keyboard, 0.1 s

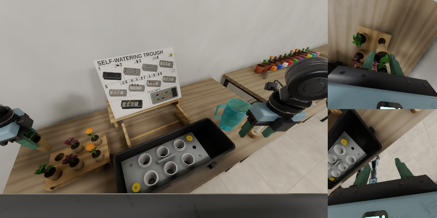R 303 342 219, 0 100 1, 100 0 0, 69. L -489 407 228, 0 100 0, -49 0 87, 40. Base. Head 0 46. Camera 1414, 0 72 70, 100 0 0

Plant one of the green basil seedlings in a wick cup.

L> r11 x6
